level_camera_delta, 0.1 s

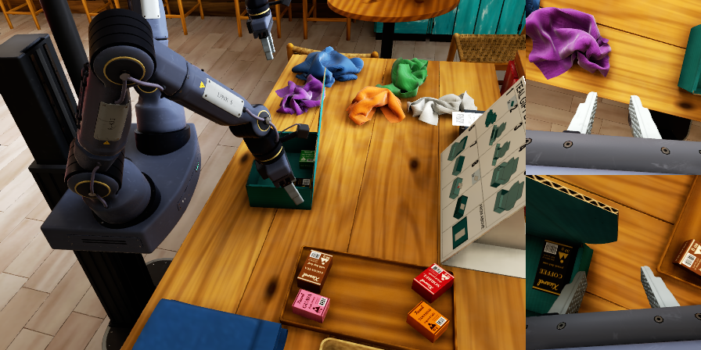R 15 683 787, 37 92 7, 17 1 -99, 67. L -26 568 1318, 17 98 -2, -13 0 -99, 40. Base. Camera 808, -5 63 78, 100 9 0

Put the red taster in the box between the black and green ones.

R515502450500491498500 L500500500500500500500 B500500500
